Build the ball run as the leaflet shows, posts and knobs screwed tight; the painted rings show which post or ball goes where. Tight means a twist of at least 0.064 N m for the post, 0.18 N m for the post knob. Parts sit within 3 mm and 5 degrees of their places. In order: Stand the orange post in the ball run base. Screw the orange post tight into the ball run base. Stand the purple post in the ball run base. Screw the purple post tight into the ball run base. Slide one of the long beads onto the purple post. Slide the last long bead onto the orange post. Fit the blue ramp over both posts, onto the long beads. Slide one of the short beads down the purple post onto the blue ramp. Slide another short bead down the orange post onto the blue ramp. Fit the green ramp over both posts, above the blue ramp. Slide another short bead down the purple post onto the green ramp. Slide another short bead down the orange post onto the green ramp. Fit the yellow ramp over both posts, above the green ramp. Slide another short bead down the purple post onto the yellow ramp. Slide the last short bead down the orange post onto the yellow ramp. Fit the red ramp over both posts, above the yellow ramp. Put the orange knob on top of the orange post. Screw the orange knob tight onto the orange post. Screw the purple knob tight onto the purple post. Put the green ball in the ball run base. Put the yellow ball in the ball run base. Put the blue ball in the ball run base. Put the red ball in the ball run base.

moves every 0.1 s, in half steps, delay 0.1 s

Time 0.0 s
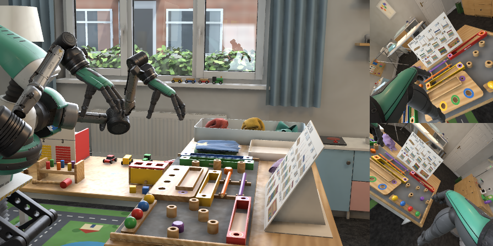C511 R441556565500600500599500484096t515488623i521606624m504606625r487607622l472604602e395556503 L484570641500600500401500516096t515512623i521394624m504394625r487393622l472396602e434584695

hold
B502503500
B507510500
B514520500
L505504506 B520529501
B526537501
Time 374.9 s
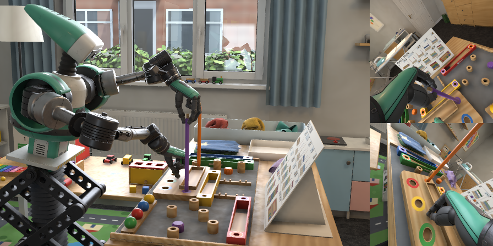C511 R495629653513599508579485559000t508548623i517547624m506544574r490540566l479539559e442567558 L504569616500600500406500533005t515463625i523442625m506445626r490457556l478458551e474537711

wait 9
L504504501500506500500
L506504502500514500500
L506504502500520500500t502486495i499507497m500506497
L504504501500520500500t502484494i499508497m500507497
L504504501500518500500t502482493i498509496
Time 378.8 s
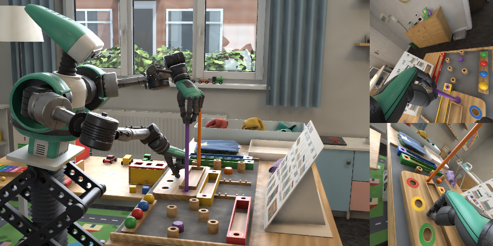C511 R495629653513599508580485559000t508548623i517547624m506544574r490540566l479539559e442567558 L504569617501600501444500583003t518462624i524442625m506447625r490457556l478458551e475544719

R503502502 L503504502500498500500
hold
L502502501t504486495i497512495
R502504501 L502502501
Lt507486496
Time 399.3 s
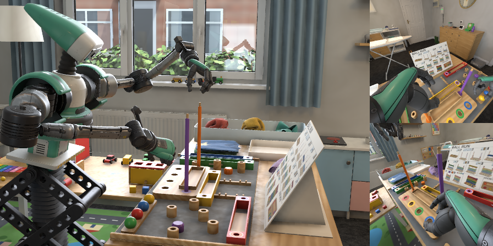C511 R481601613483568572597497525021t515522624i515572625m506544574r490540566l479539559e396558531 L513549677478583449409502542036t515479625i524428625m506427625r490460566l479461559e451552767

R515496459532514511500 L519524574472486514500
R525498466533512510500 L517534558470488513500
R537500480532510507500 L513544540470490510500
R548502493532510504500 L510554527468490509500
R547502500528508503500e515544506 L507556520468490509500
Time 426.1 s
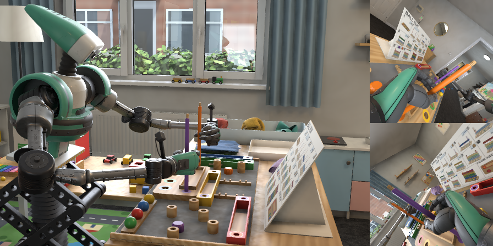C511 R504597615499504600600500501014t515526624i516567626m506544574r490540566l479539560e402592542 L518597685429504429429501571011t514467625i524441626m506441625r490457556l478458551e453594747

Lt500503500i500496500m500496500
Lt501508499i500491499m500492500r500502504l500500503
Lt501506499i500493499m500494500r500501503l500501503
Lt501504500i500496500r500502507l501502506
Lr500500504
Lr500500504l500500503
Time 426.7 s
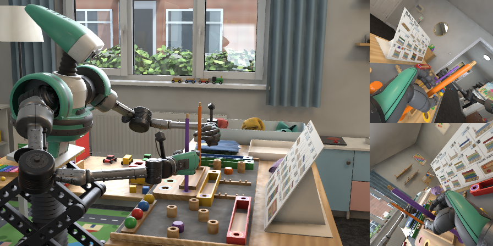C511 R504597615499504600600500501014t515526624i516567626m506544574r490540566l479539560e402592542 L518597685429504429429501571026t515474624i524433625m506433625r490459562l479460556e453594747

Lm501500500r500500502l500500502
Lr500500502
hold
Lr500501501l500500501
hold
Lr500501501
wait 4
L506506502
hold
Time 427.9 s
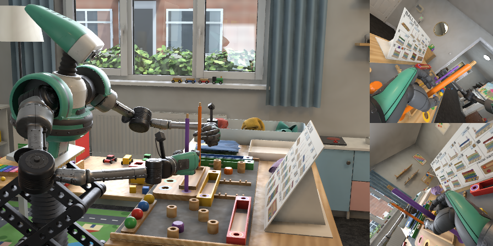C511 R504597615499504600600500501014t515526624i516567626m506544574r490540566l479539560e402592542 L518597685429504429429501571026t515474624i524433626m507433625r490460566l478460559e453594747

hold
hold
L505502504499496502500
R504502501 L505502506499490502500
Re488510503 L503502510500482500500
L503502510500474500500
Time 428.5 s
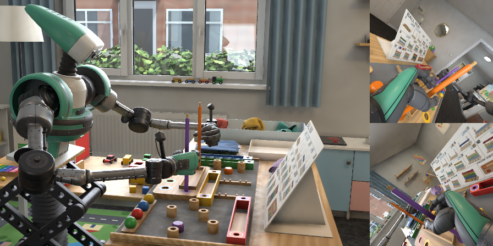C511 R504597614499504600600500501014t515526624i516567626m506544574r490540566l479539560e402592542 L518597685432503427427501568026t515474624i524433626m507433625r490460566l478460559e452595748

R503504502 L500502507500468500500
Re488510503 L498502506499466502500
L498502506499466502500
L498504506500466500500
R503502502 L498502506500466500500
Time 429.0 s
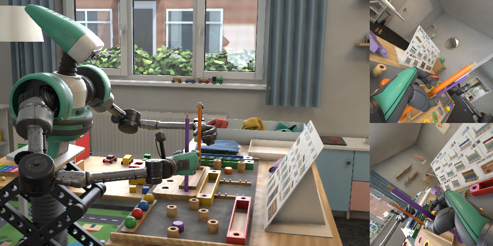C511 R504597614499504600600500501014t515526624i516567626m506544574r490540566l479539560e401595544 L518597686454504411411500546026t515474624i524433625m507433625r490460566l478460559e438598759

L498502503499466502500
L498502503499468502500e446490532
L498504503499470502500e454488528
L499504504500478500500
L500504503500486500500
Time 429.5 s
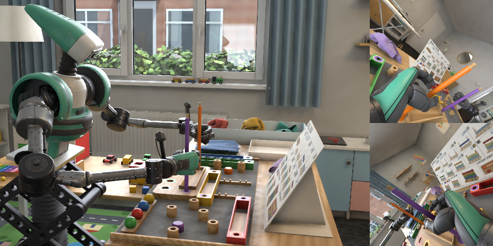C511 R504597615499504600600500501014t515526624i516567626m506544574r490540566l479539560e401594544 L518596686482504402402500518026t515474624i524433625m507433625r490460566l478460559e424598767

hold
L504504501499498502500
hold
L503504502
hold
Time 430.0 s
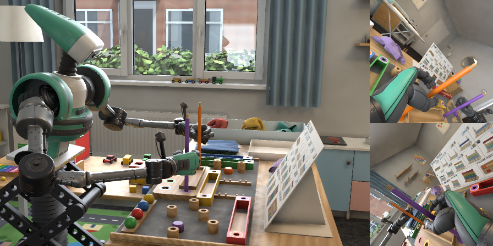C511 R504597615499504600600500501014t515526624i516567626m506544574r490540566l479539560e401594544 L518596686489503401401500511026t515474624i524433625m507433625r490460566l478460559e422598768

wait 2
L502504501
Re487508500
L500504500
Re486510505 L500504500
hold
L502504501
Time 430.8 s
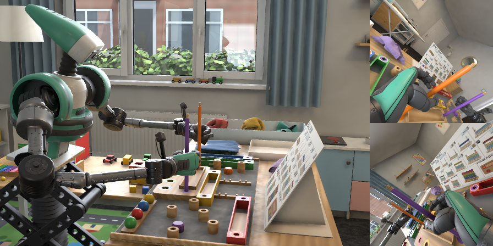C511 R504597615499504600600500501014t515526624i516567626m506544574r490540566l479539560e401596545 L517596686489503401401500511026t515474624i524433625m507433625r490460566l478460559e421598768

hold
hold
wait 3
Rt500505500i500495500 Lt500495500i500505500m500504500
hold
Rt500505500i500494500 Lt500495500i500506500m500504500
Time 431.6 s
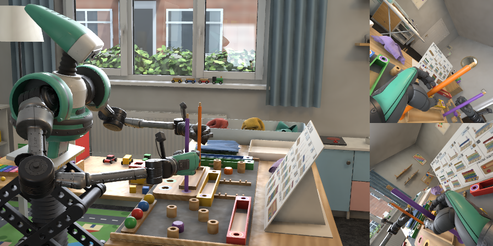C511 R504597615499504600600500501010t515529624i516565626m506544574r490540566l479539560e401596545 L517596686489503401401500511022t515472624i524436626m507435625r490460566l478460559e421598768

Rt500504500i500494500 Lt500496500i500506500m500504500
Rt500504500i500494500 Lt500496500i500506500m500504500
Rt500502500i501494500 Lt500496500i500506500m500505500
Rt500504499i501495498 Li500501499m500505500
Rt501514495i502486494m500500498r500500498l500500498 Li499504499m499500500
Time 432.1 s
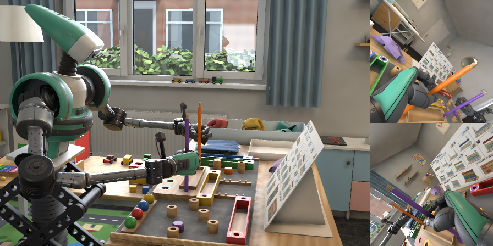C511 R504597614499504600600500501004t515532625i516558626m506544574r490540566l479539560e401596545 L517596686489503401401500511011t515467625i524442626m507441626r490460566l478460559e421598768

R500502503t502522491i504479490m500500497r500500497l501500497 Lt501489496i498508497m499503498r500500499l501500499
Rt502524490i504477489m500500497r500500497 Lt502480493i498512496m499508496r500500497l501500497
Rm500500497r500500497l501501497 Lt503476490i497515494m499511494
Rt502522491m500500497r500500497 Lr500500497l500500497
Rm500500497r500500497l500500498 Lr500500497l500500498
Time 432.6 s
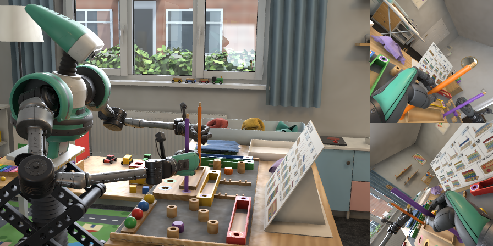C511 R504597615499504600600500501001t516535624i518557626m506544570r490540562l479540555e400596545 L517596686489503401401500511008t515465624i524442626m505442624r490460563l479460556e421598768

Ri502476489m500500497r500500497l500500498 Ll500500498
Lt502477491r500499497l501499498
Rm500500497r500501497l500501498
Lr500499497l500499498
Rt503522491m500500497l500501498
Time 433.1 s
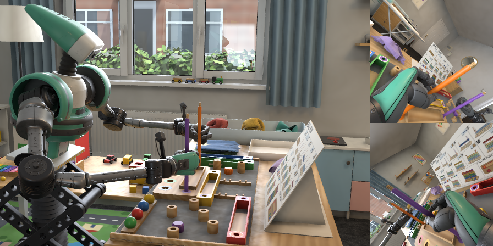C511 R504597615499504600600500501001t515535624i516557625m506544566r490541558l479540553e401596545 L517596686489503401401500511008t515465624i524442626m505442624r490459559l479459554e421598768

hold
Rm500501498r500501499l500501499 Lm500510496r500499498l500499498
hold
hold
Rr499501499 L503504502500504500500i497515494r500498499
L503504502500510500500
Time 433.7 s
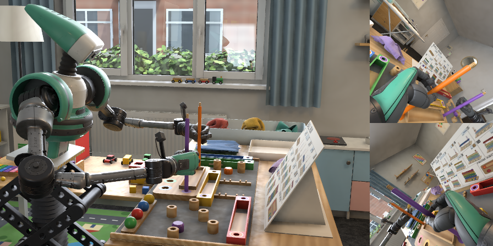C511 R504597615499504600600500501001t515535624i516557625m507545563r490542556l478542551e401596545 L517596686488503401401500512008t515465624i523442626m506442625r490458556l478458551e421598768

L505504504500512500500
L505504504500512500500
L505504504500512500500
L505502504500512500500
L505504504500510500500
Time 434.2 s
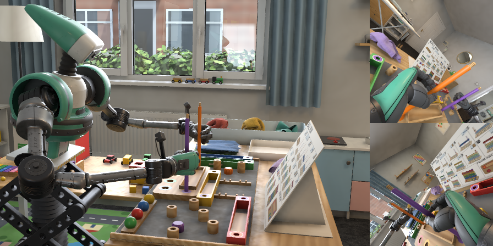C511 R504597615499504600600500501002t515535624i516557625m507545563r490543556l478542551e401596545 L517596686478503402402500522008t515465624i523442626m506442625r490457556l478458551e425598766

L502504504500506500500
L502502504500504500500
L502502504500504500500
R503502502 L502504501500500500500
hold
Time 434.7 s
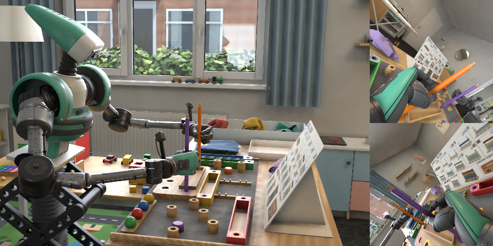C511 R504597615499504600600500501002t515534624i516557625m507545563r490543556l478542551e401596545 L518596686474504403403500526008t515465624i523443626m506442625r490457556l478458551e427598765

L502504504
hold
Lt501477491i498514495m500510495
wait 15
L502502504500504500500
L503502502500508500500
L505502504500510500500
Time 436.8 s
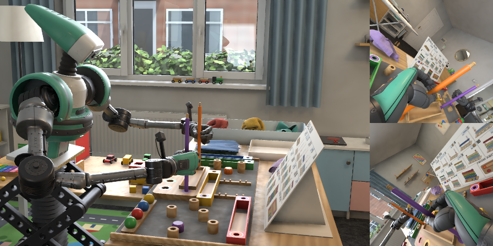C511 R504597615499504600600500501002t515534624i516557625m507545563r490543556l478542551e401596545 L517596686474504404404500526008t515465624i523443626m506442625r490457556l478458551e427598765

L504502505500510500500
L504502505500510500500
L503502502500510500500
L505502504497510500500
L505502504498510499500
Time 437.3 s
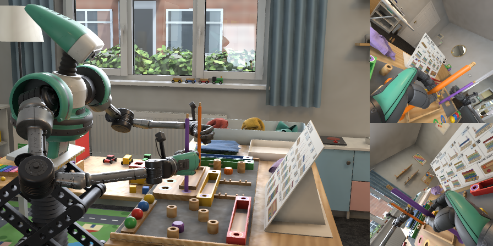C511 R504597615499504600600500501002t515534624i516557625m507545563r490543556l478542551e401596545 L517596686466504406406500534008t515465624i523443626m506442624r490457556l478458551e431598763

L504502505500508500500
hold
L504502505500504500500
hold
L504502505500504500500
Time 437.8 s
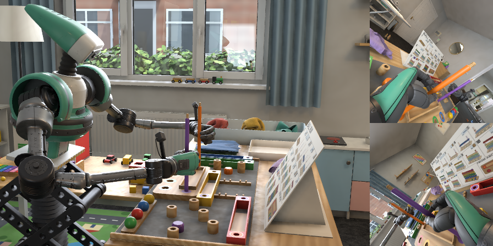C511 R504597615499504600600500501002t515534624i516557625m507545563r490543556l478542551e401596545 L518596685460504408408500540008t514465624i523443626m506442624r490457556l478458551e434598761

L504502505500504500500
L504502505500504500500t500477490m500509496
L504502505500504500500
hold
L504502505498504499500
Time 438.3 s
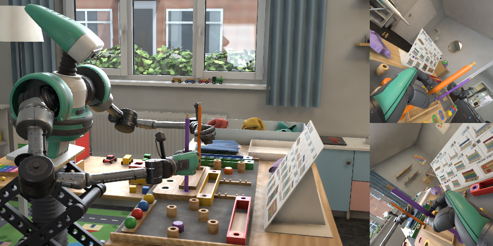C511 R504597615499504600600500501002t515534624i516557625m507545563r490543556l478542551e401596545 L517596685458504410409500542007t514465624i523443626m507442624r490457556l478458551e435598760

hold
L505502506500504500500
L505502506500506500500
Rt504522492 L505502506500508500500
L507502508500510500500
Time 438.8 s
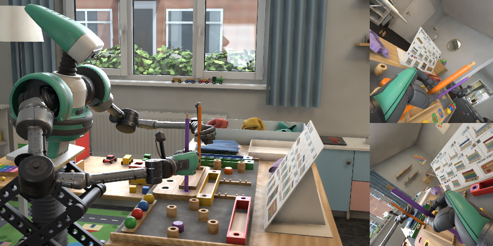C511 R504597615499504600600500501002t515534624i516557625m507545563r490543556l478542551e401596545 L517596685454504411411500546007t514465624i523443626m507442624r490457556l478458551e437598759

L507502508500510500500
L507502508498508499500
hold
L507502508500504500500
Lt502478492
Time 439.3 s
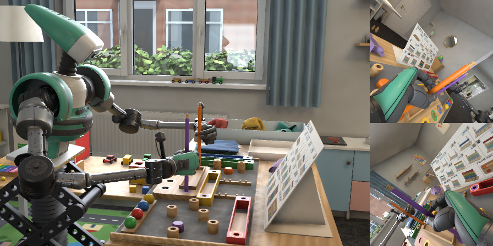C511 R504597615499504600600500501002t516534624i516557625m507545563r490543556l478542551e401596545 L517596685448504415415500552007t514464624i523443626m507442624r490457556l478458551e441598757

L507502508500502500500
L507502508500504500500
L507502508500506500500
L508504506497508500500
L508504506497508500500
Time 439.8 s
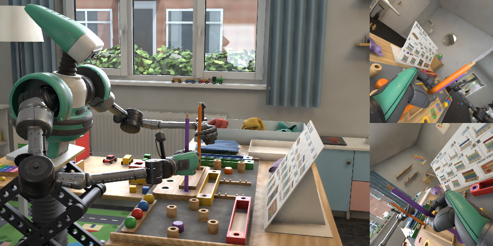C511 R504597615499504600600500501002t516534624i516557625m507545563r490543556l478542551e401596545 L517596685444504417417500556006t514464624i523444626m507442624r490457556l478458551e443597755

L510502507500510500500
L510502507500510500500
L508502509500508500500
L507502508
L507502508500502500500
